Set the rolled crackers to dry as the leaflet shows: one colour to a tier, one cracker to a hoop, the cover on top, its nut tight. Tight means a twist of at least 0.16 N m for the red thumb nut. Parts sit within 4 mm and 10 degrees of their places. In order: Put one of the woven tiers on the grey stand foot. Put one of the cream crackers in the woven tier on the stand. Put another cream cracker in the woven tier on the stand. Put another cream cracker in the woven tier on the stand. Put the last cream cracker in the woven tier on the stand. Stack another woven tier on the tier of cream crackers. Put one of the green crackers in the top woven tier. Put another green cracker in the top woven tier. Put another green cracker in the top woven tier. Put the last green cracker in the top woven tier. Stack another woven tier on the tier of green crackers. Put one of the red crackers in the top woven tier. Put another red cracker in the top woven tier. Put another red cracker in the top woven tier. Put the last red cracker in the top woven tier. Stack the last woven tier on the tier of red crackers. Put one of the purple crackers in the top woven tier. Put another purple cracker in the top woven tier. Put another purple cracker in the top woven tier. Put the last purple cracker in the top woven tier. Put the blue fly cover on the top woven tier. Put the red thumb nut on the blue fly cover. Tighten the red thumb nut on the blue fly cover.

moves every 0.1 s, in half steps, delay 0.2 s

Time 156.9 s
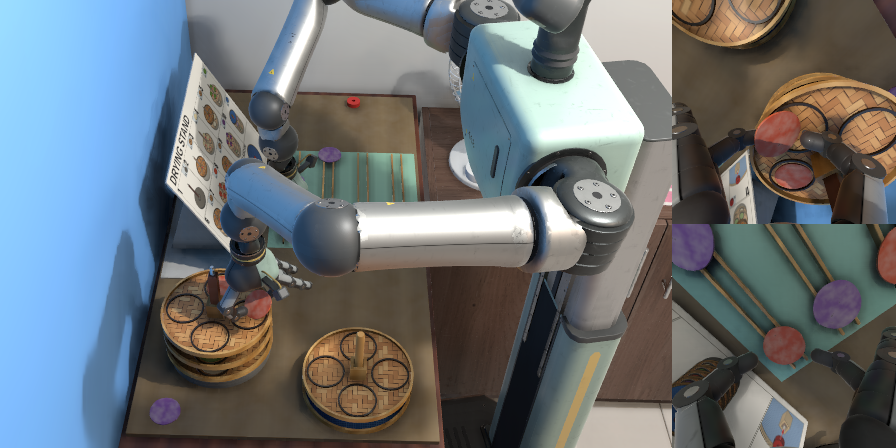C545 R481822576506600508581499441057t500462635i523602629m500537636r477603629e499707626 L470802499503600503421504438033t500526629i523399631m500476631r477398629e504696442

hold
L504498500t500502500m500498500
L504500502
L506500502t500503500m500497500
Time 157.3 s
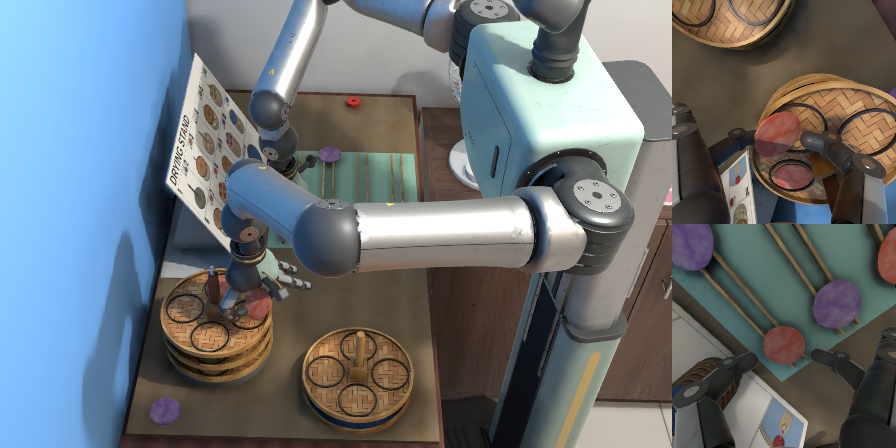C545 R481822576506600508581499441057t500462635i523602629m500537636r477603629e499707626 L470802499503600503421504438033t500526629i523399631m500476631r477398629e504696441

L506500502t500501500m500499500
L506500502t500504500m500496500
Lt500501500m500499500
L504500500t500504500m500496500
